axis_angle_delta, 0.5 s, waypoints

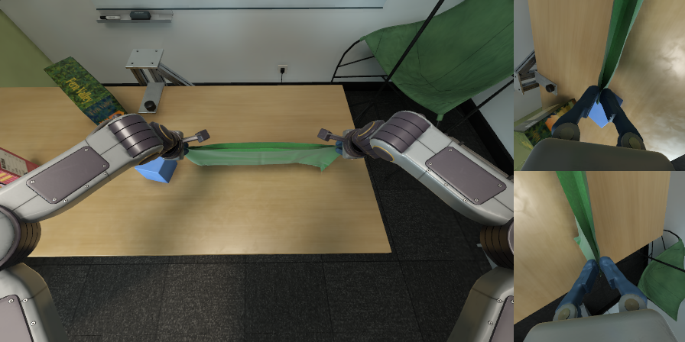R 552 -248 926, 49 0 -87, 87 1 49, 2. L 547 215 927, 49 2 -87, -87 0 -49, 2. Base. Head 0 63. Camera 223 0 1415, 45 0 -89, 0 -100 0

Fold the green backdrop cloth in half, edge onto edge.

right position: -8.2 -0.1 -5.4; rotation: 0.23 -0.97 -0.09 0.9; gripper: 0.0
left position: -8.2 0.0 -5.4; rotation: -0.10 -0.99 -0.09 0.6; gripper: 0.0
base: 0.0 0.0 0.0
head: -0.1 -0.1
